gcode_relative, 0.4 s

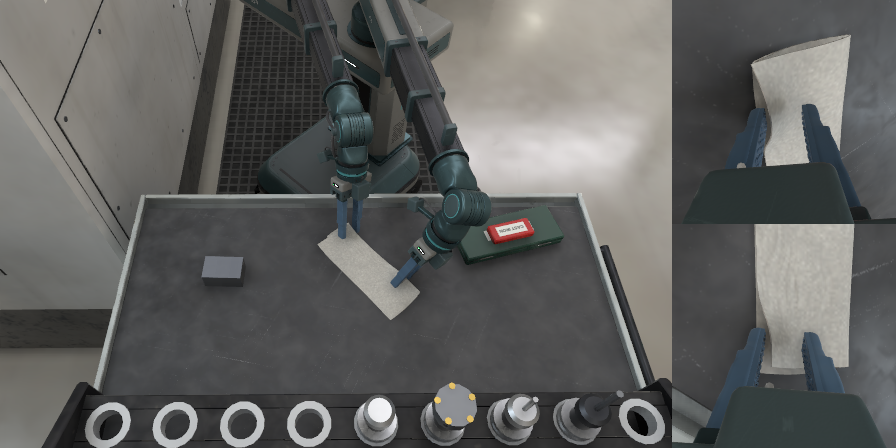R 498 508 28, 28 25 -93, 96 -15 25, 29. L 508 670 29, 34 -20 -92, 93 -7 36, 27. Camera 970 926 996, -40 -39 -83, -70 71 0

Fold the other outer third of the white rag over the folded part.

T1 G91 G1 X-21.9 Y5.4 Z0.9 A5.8 B7.2 C2.2 S51.4
T2 G91 G1 X-22.2 Y4.5 Z0.2 A-8.6 B9.4 C-3.3 S50.3
